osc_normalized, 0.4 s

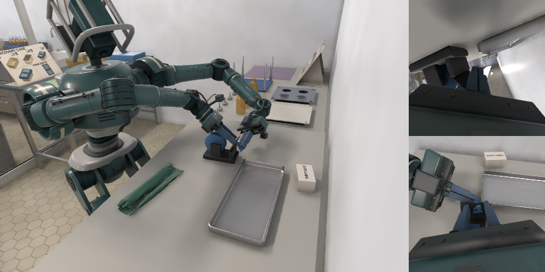R 467 213 972, 72 24 -65, 48 -85 22, 32. L 498 231 945, 12 -93 -35, 86 -8 50, 2. Base. Camera 933 -485 1440, -57 67 -48, 77 63 -5

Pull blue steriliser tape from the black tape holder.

[-0.021, -0.049, 0.043, 0.132, 0.033, 0.048, 0.42, 0.000, 0.000, 0.000, 0.000, 0.000, 0.000, 0.93, 0.000, 0.000, 0.000]
